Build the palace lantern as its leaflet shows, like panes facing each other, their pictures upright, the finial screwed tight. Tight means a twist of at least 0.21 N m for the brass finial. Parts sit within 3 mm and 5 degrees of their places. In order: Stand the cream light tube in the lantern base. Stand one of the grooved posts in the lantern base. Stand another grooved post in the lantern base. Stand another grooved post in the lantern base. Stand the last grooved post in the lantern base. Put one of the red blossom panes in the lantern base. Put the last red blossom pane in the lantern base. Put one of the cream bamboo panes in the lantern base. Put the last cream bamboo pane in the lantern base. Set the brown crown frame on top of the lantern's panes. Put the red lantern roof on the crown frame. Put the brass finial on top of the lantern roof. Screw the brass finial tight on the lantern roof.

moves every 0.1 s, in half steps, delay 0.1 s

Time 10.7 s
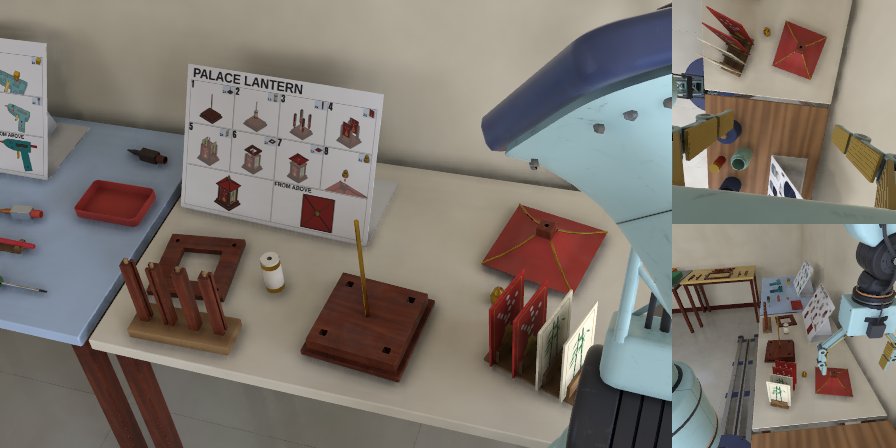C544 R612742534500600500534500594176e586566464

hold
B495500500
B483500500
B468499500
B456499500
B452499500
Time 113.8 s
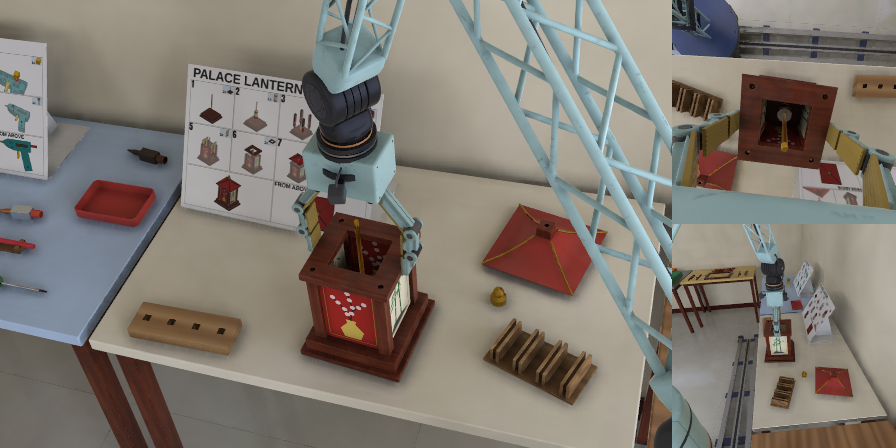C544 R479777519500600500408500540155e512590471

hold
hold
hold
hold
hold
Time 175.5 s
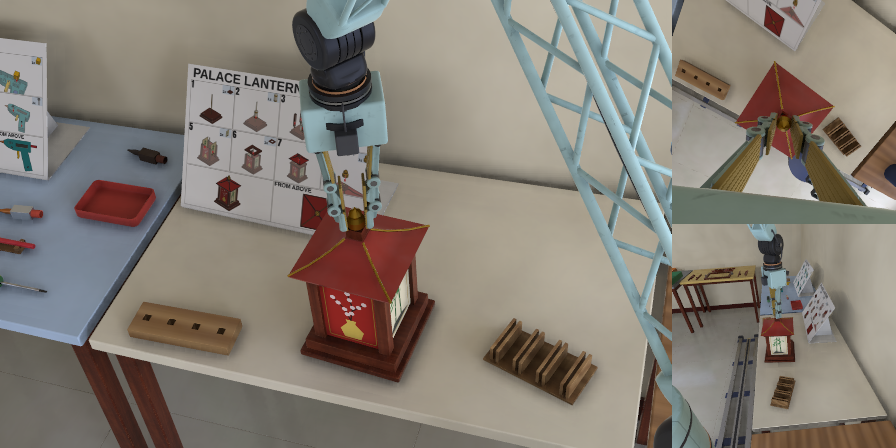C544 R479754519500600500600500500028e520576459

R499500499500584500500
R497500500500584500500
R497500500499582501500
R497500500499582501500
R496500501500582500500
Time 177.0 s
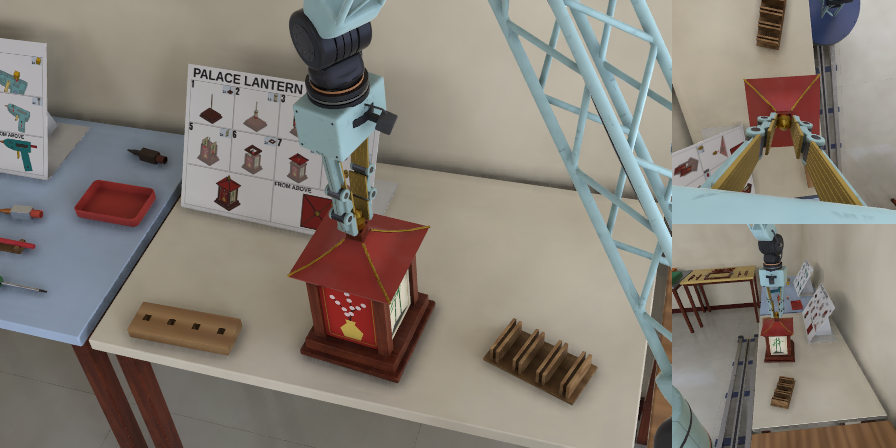C544 R479754519501600499438500422029e520577459

hold
hold
R500500500500502500515
hold
hold
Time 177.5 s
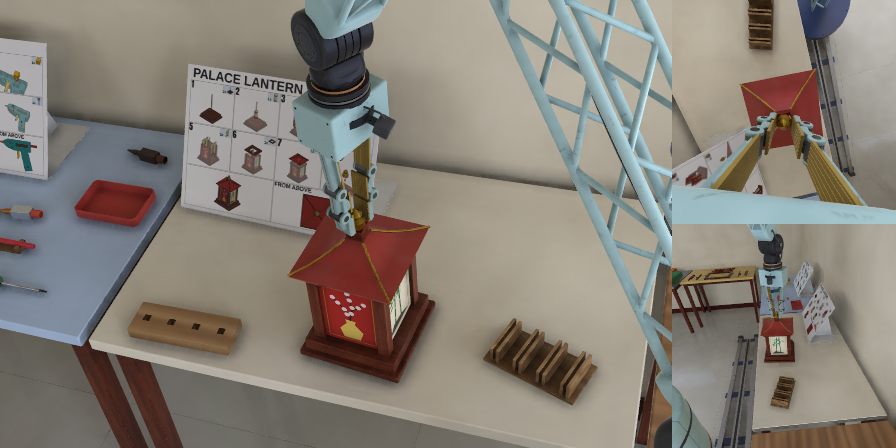C544 R479754519500600500432500426037e520577459

hold
hold
R501488499
R501470499500500500540
R500444500500500500540
R500426503499500499540
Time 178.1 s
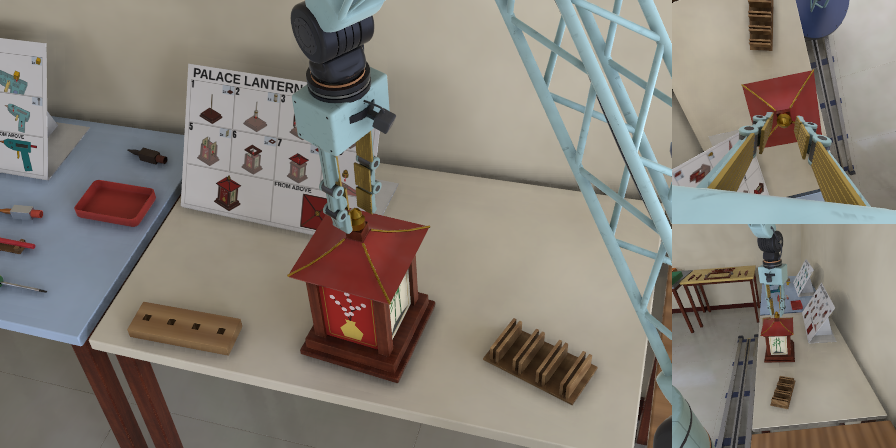C544 R479749519500600500432500427044e521575457

R499416501499500499540
R497416500499500499536
R497428500
R499446501
R499472501
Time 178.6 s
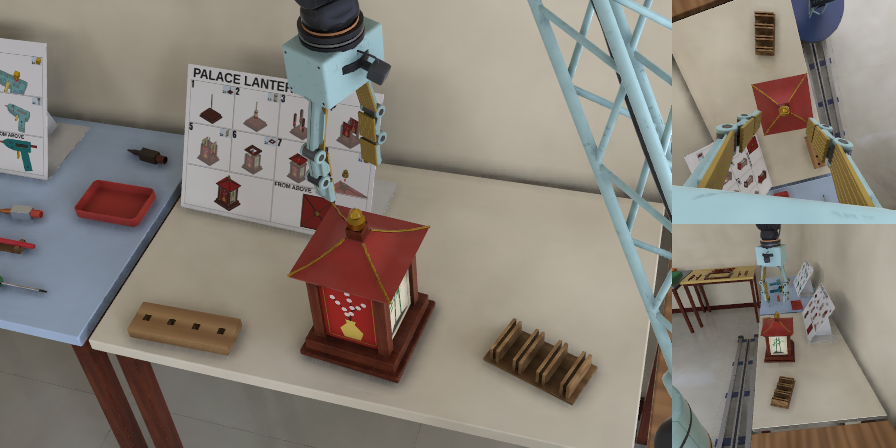C544 R479729519500600500432500427090e528566447

R499490501
hold
hold
hold
hold
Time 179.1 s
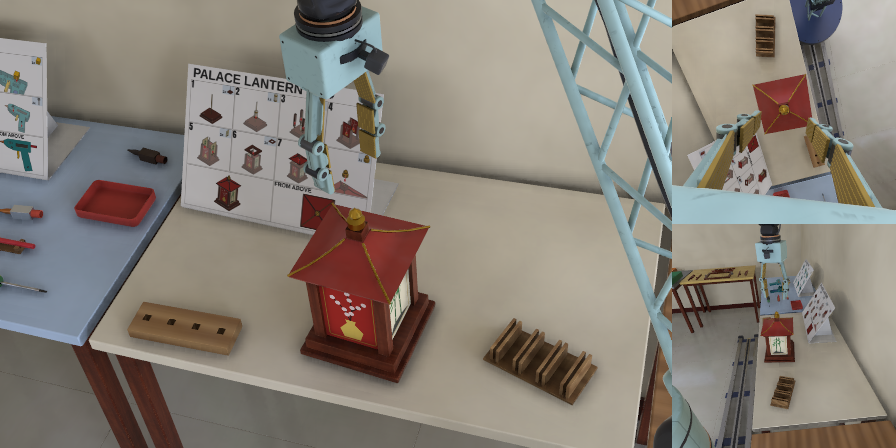C544 R478726519501600500432500427090e529565446

hold
hold
hold
hold
hold
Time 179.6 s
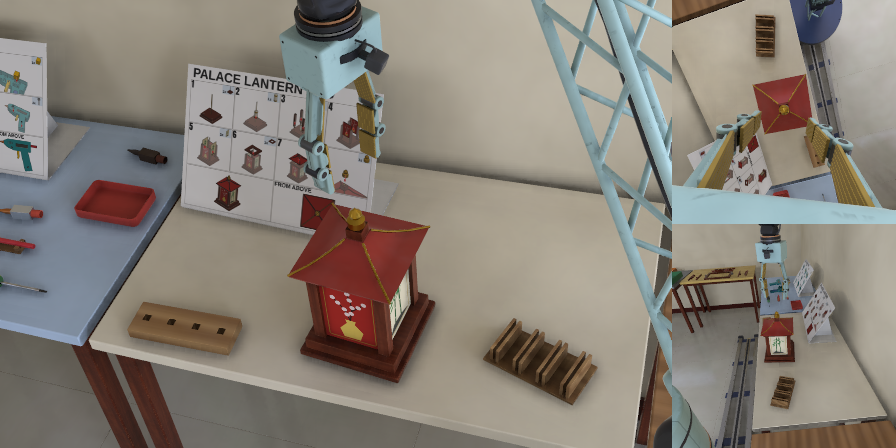C544 R478726519501600500432500427090e529565446

done
